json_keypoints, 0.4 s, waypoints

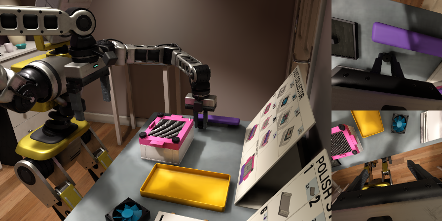R 282 -192 1065, 0 0 -100, 0 -100 0, 110. L 456 210 825, 0 0 -100, 100 1 0, 23. Base. Camera 710 -734 1351, -35 83 -43, 93 36 -6
{"right": {"points": [281.9, -191.9, 1184.5, 282.0, -126.8, 1064.6, 282.0, -256.8, 1064.4]}, "left": {"points": [456.0, 209.8, 945.3, 477.6, 209.8, 825.3, 434.4, 209.2, 825.3]}, "base": [0.0, 0.0, 0.000]}

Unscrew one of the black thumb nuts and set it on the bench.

{"right": {"points": [281.9, -192.0, 1184.3, 282.0, -126.8, 1064.4, 282.0, -256.8, 1064.2]}, "left": {"points": [455.2, 209.1, 942.4, 474.8, 209.0, 822.4, 435.5, 208.4, 822.4]}, "base": [-0.1, 0.0, 0.000]}
